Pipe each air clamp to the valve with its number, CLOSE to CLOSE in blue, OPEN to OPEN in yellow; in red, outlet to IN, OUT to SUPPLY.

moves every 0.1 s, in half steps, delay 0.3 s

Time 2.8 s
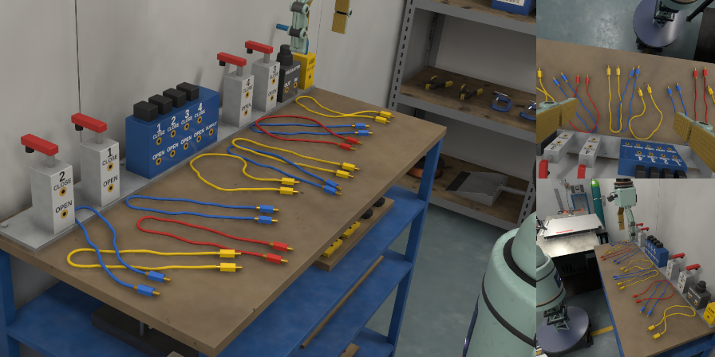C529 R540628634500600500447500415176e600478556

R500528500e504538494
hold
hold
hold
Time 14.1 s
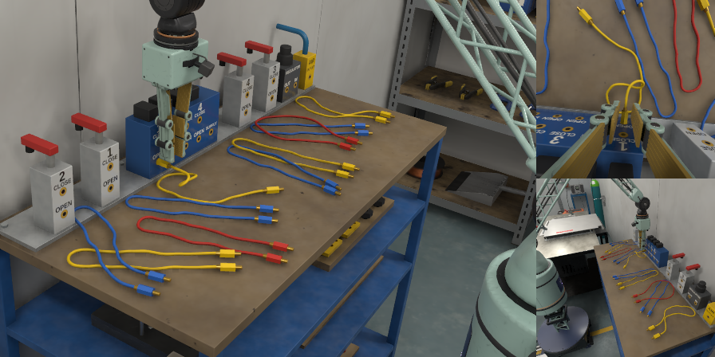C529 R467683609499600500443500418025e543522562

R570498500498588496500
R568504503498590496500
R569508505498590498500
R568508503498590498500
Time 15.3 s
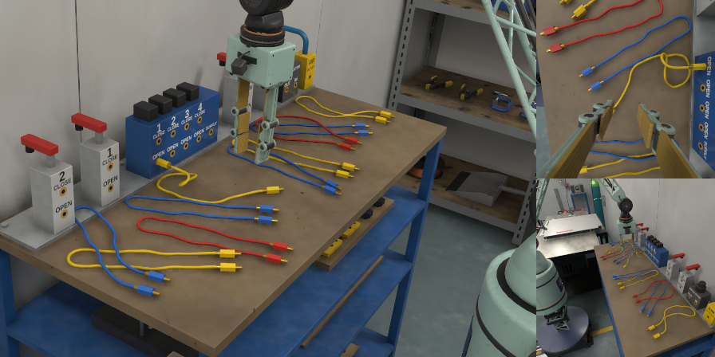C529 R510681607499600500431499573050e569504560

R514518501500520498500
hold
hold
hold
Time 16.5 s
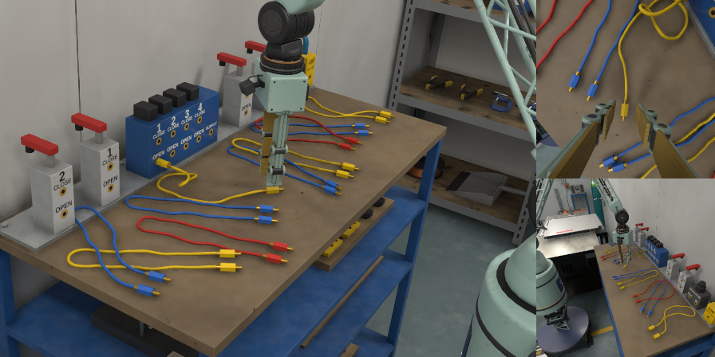C529 R520694608500600500473500596035e566509568

R500512500500500500500
hold
hold
hold
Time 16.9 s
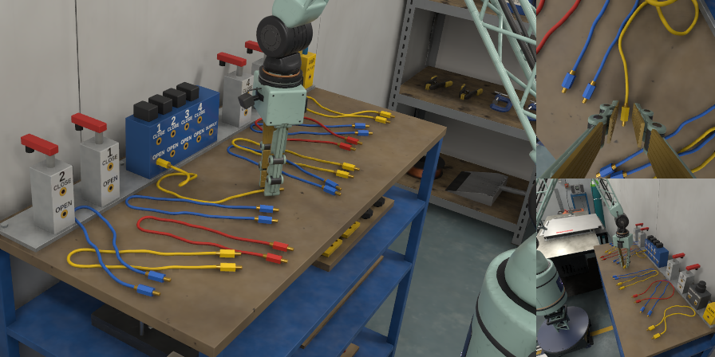C529 R520701608500600500472500596029e562513570

R500500500500500500472
hold
hold
hold
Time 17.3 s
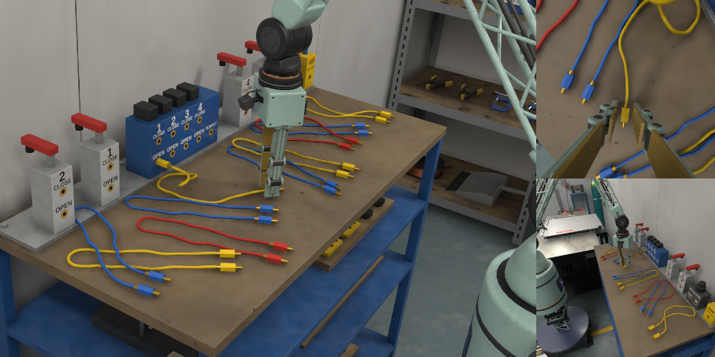C529 R520701607500600500472500596029e562513571

hold
hold
hold
hold
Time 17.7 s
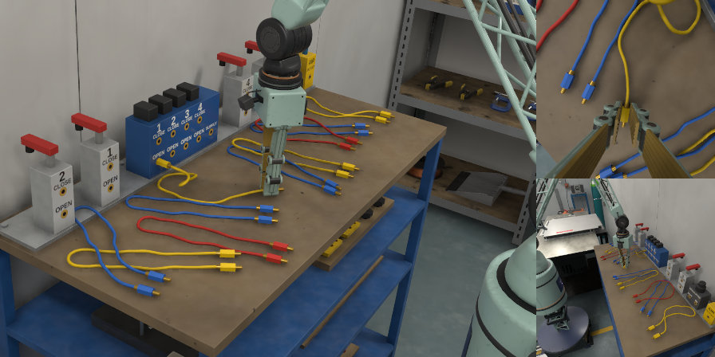C529 R520701607500600500472500596015e562513571

R500494500500498500500
R498484500500496500500
R492466495500486500500
R481450489500474500500
R466428481500456500500
R452416474498440500500
R439410467498428498500
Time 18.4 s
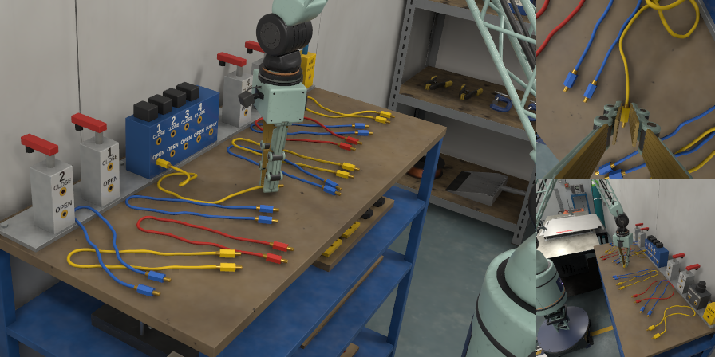C529 R519698607500600500467500595015e564511569

R427414462498418498500
R416434455498412500500
R408458449498408500500
R397484446498404500500
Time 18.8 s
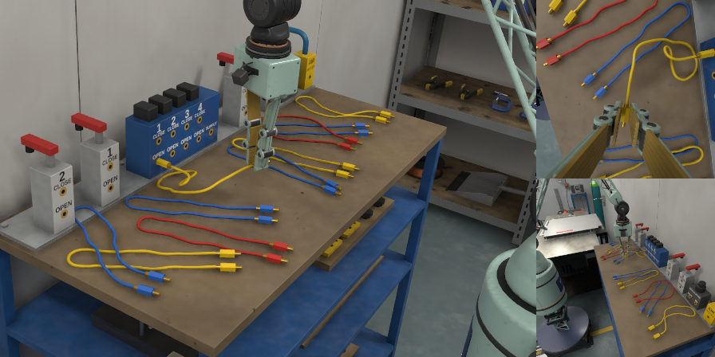C529 R510681602500600501433499574015e568504558

R391500443498400500500
R387512441496398502500
R387514439496400504500
R389516441496402504500
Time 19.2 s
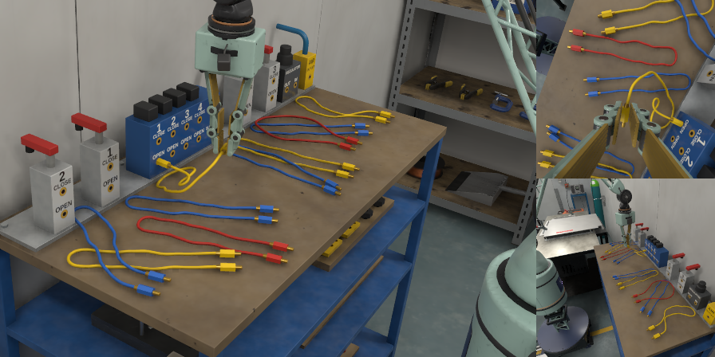C529 R491671591501600501401501516015e562503548

R393520446498408504500
R407534461498426504500
R424546476496446504500
R442560497496468506500
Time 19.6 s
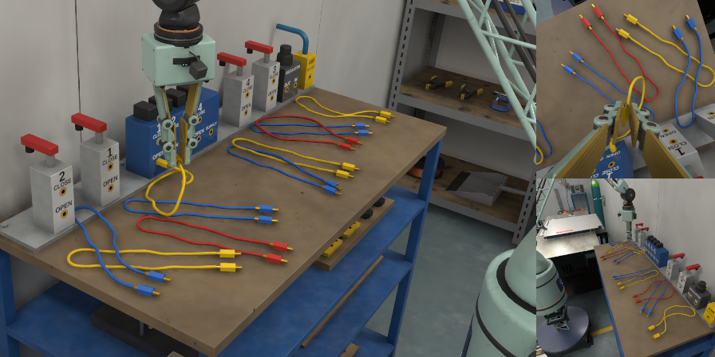C529 R468673579502600501416502446015e548511543

R457566510498484506500
R471560514
R483546513
R491528509
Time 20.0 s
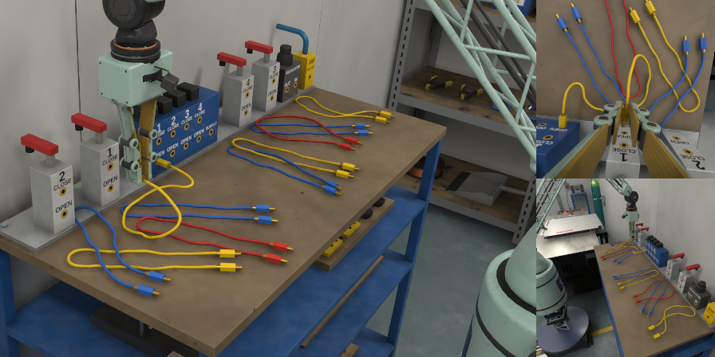C529 R452682573502600500446501416015e534521542

R494516504
hold
R500500502
hold
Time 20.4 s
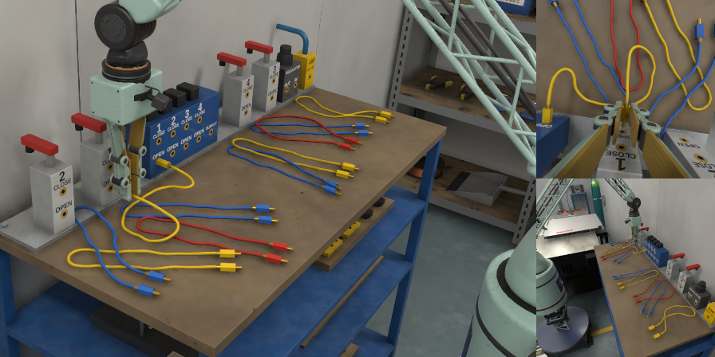C529 R447691575500600500448500415015e529528545

hold
R496500502
R490500505
R487500507
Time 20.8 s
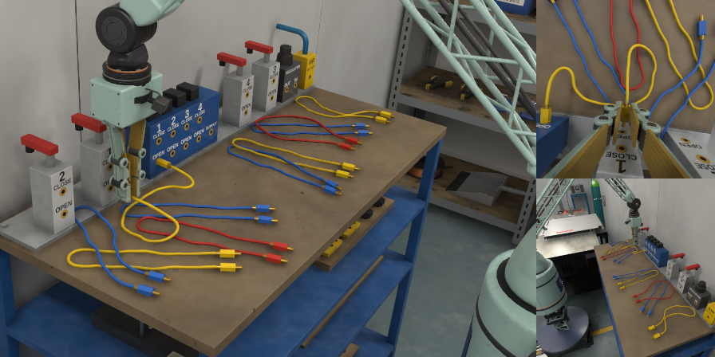C529 R447692575500600500448500415015e528528545

R485500509
R485500511
R481500514
R477502516
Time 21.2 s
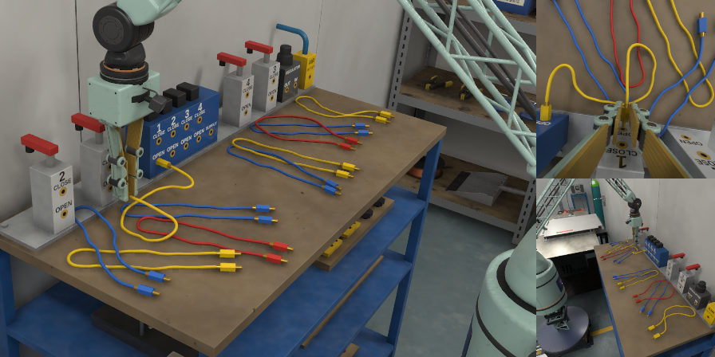C529 R445692576500600500448500415015e528529545

R475502516
R477502514
hold
hold
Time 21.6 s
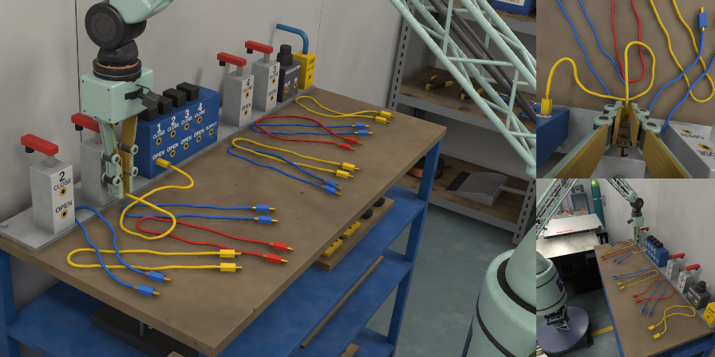C529 R442692578502600499448500415015e525532547

R494502502
R502502498
R504500498
hold
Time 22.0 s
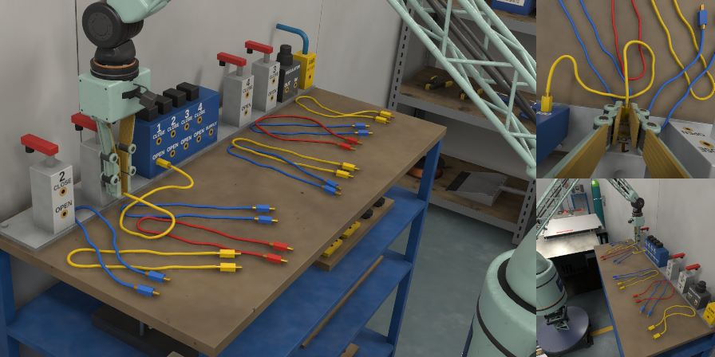C529 R441692578501600499448500415015e525533547

hold
R502500500500500498510
R502500500500500500509
hold
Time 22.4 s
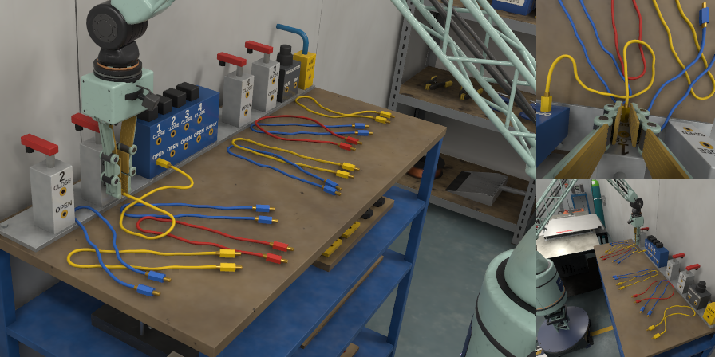C529 R442692578500600500448500415015e526531547

hold
hold
hold
R502496498
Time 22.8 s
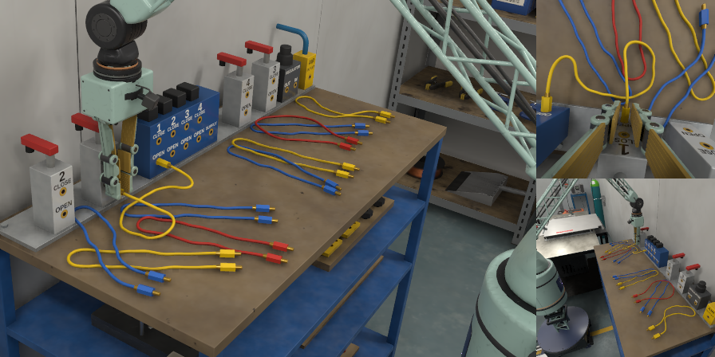C529 R442692578500600500448500415025e526531547

R502490498
R509474493500502500500
R519458488
R537442485500508500500
R555436488500516498500
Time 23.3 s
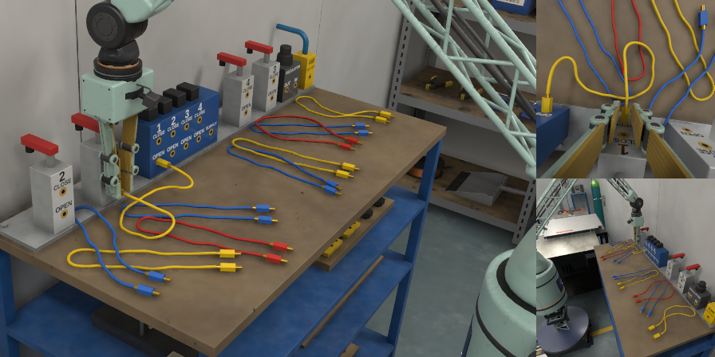C529 R442691578500600500448500415025e527530546

R572444502500528498500
R582460525500542498500
R592478551498556498525
R598494570498568496500
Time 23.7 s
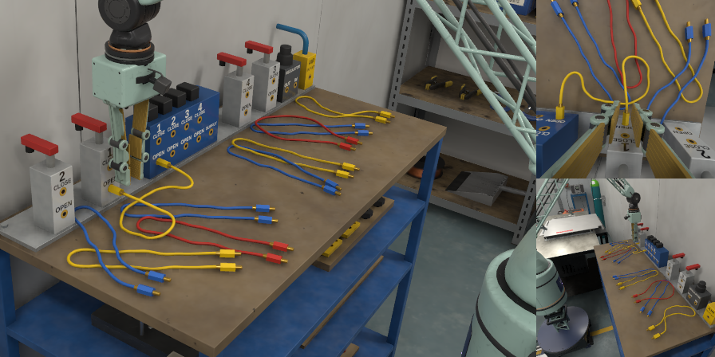C529 R449680576499600500443500418025e535521543

R599502580498574496500
R599504584498574496500
R601502586500574496500
R599504584502574496500
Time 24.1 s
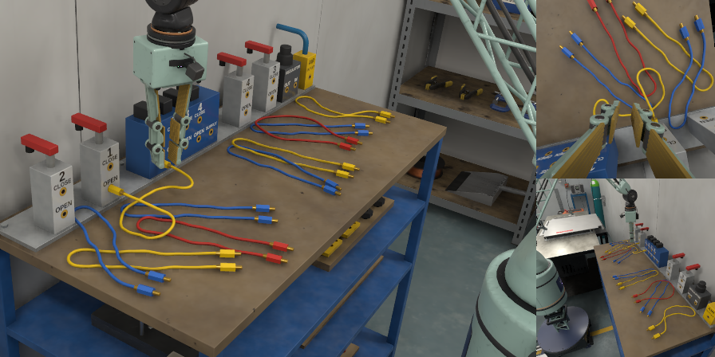C529 R468675585499600500416499446029e548512547

R597506582502574496500
R599504584502574496500
R601502584502574498500
R599502584502574498500
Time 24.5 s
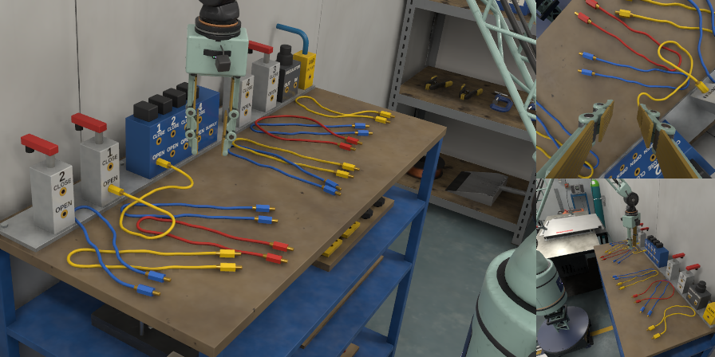C529 R488676602499600499400499497050e559508557

R601504584502574496500
R599506584502574496500
R597504584502574496500
R599504586502574496500
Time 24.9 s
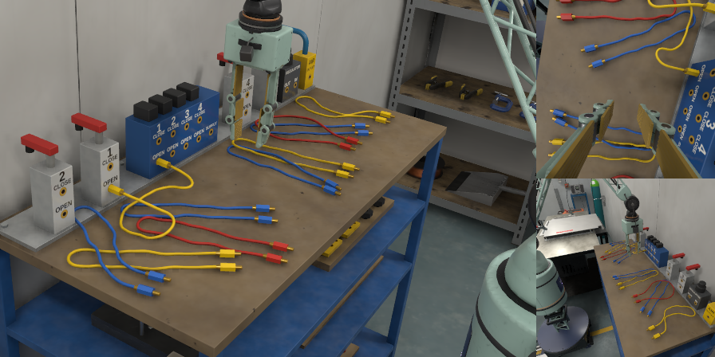C529 R509676620498600499413499550050e571506566

R599504584502574496500
R599504584502574496500
R599504584504574496500
R597508582504572496500
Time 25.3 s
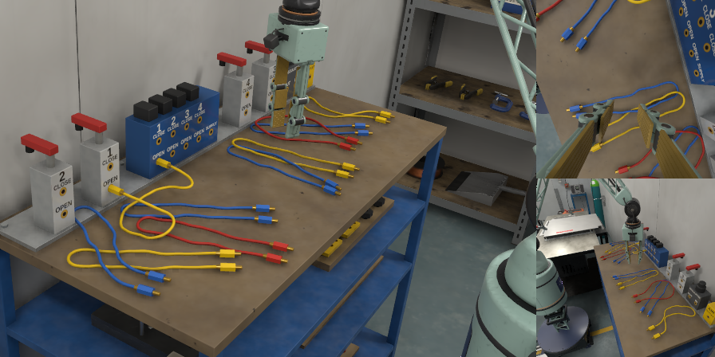C529 R529677638498600499451500587050e581506577

R590516577502568496500
R582530572502562496500
R567544559504552496500
R552552544504540496500
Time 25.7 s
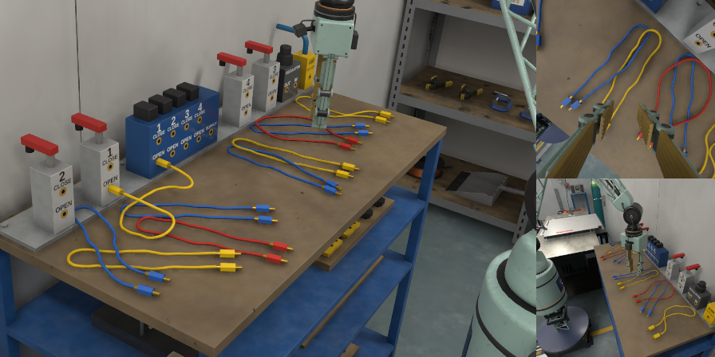C529 R549678656498600499503501600050e592508586

R534546529504526496500
R520534518504516498500
R509518509504508498500
hold
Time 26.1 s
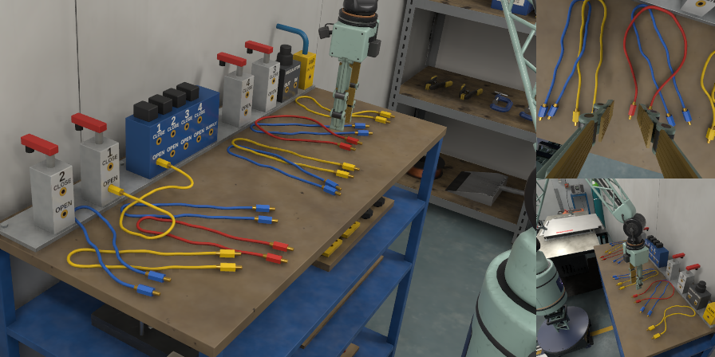C529 R564686668499600499541502591050e597513598

hold
hold
hold
R500510500500500500479
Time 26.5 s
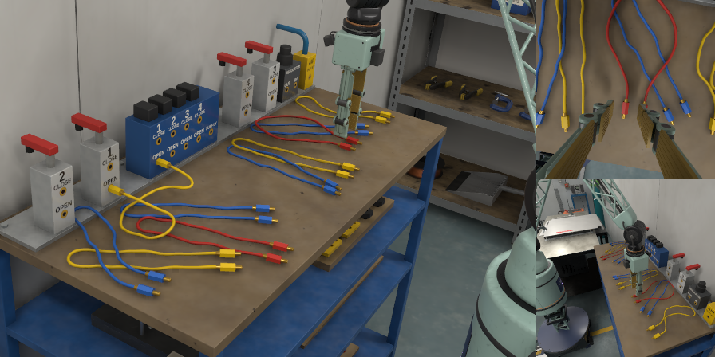C529 R567690671499600500549501587050e598516601

R500520498
R502534498500502500500
R502538498
R502536500
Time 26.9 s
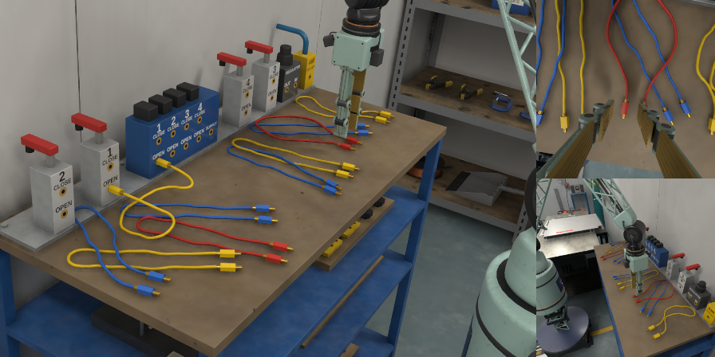C529 R567691671500600500549500587050e597516601

R500530500
R500520500
R500512502
hold
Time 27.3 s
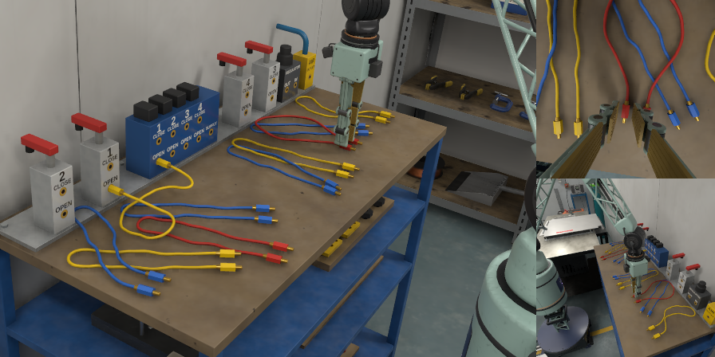C529 R567698671500600500549500587029e596520605

R500502500
hold
R500500500500500500472
R500500500
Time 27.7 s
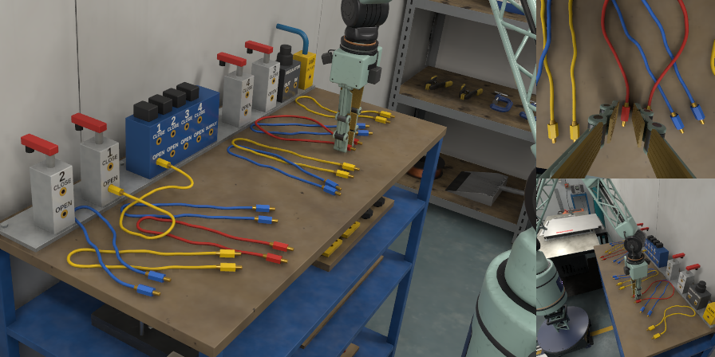C529 R567701671500600500549500587029e595522607

hold
hold
hold
hold
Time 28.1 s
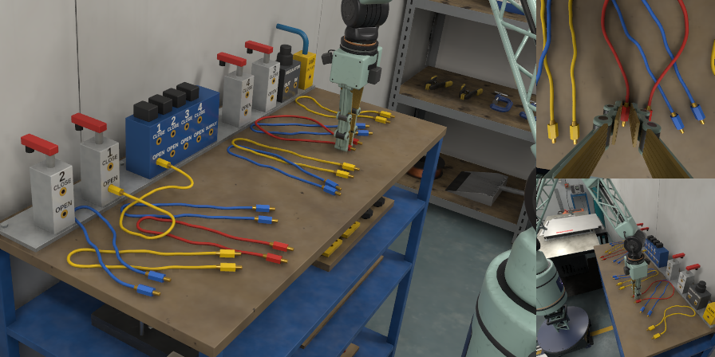C529 R567702671500600500549500587016e595522607

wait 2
R500494500500498500500
R500486502500494500500
R499474508500482500500
R496462520500468500500
R493450537500448500500
R492446549498432500500
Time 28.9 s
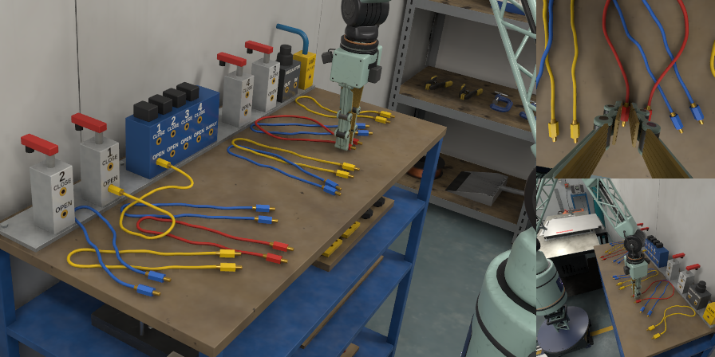C529 R567700671500600500548500588015e595521606

R491448557498422500500
R489454561500418500500
R489462563502418500500
R489472563502418500500
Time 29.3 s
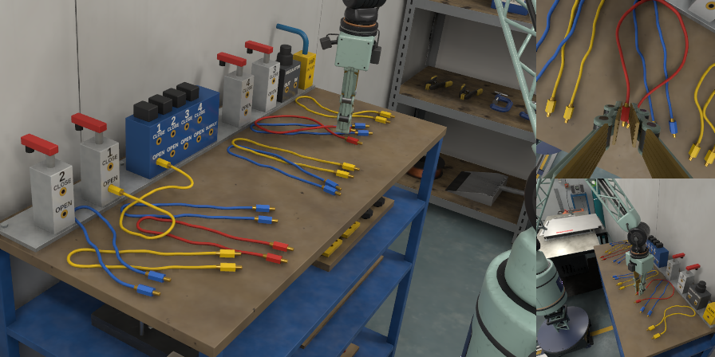C529 R566690678500600500514500599015e597519604

R489482563502418500500
R489490563502416502500
R489498563502418502500
R489504565502418502500
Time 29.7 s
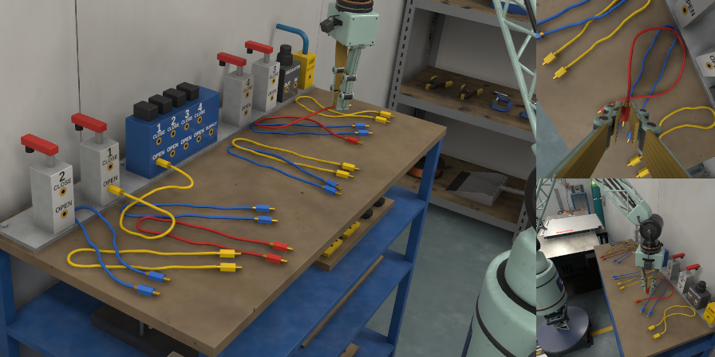C529 R563682690500600499455501589015e597521607

R489504565502418500500
R489506563502418500500
R489506561502418502500
R489506563504418502500
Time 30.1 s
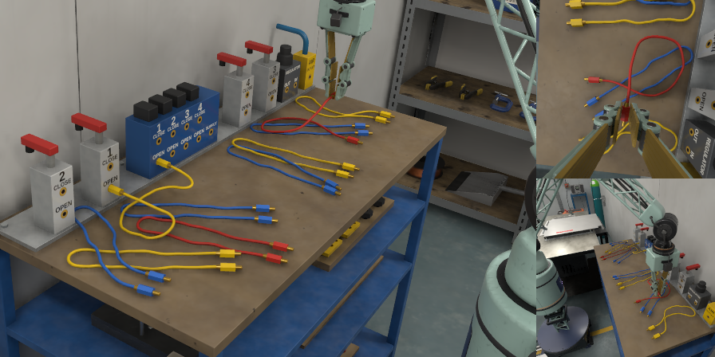C529 R561680704500600499412501547015e596529615

R489504565504418502500
R489504563502418502500
R487510563502420502500
R481518566502420502500
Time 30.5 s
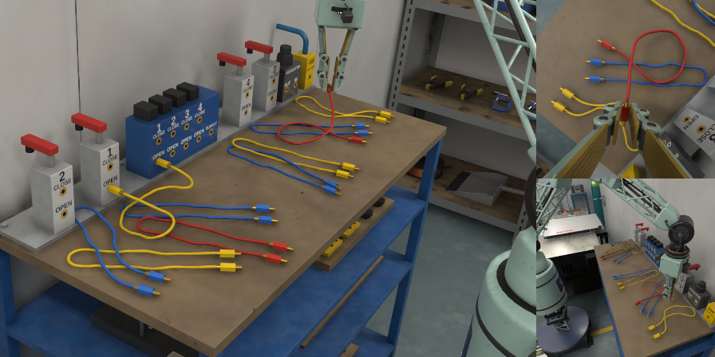C529 R558681717500600498401500489015e594538623

R473526558504430502500
R468536551504446502500
R467538535504466502500
R472538524504480500500
